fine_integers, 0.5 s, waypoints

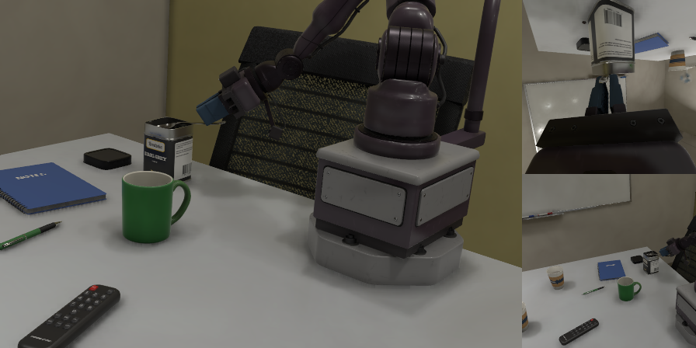R 425 -39 136, 64 50 -58, -66 74 -9, 7. Camera -518 1010 479, 58 -76 -31, -78 -62 7
42459,-3906,13643,-8323,20388,3088,699

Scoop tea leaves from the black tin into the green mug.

43291,-3106,13733,-9522,22681,317,17
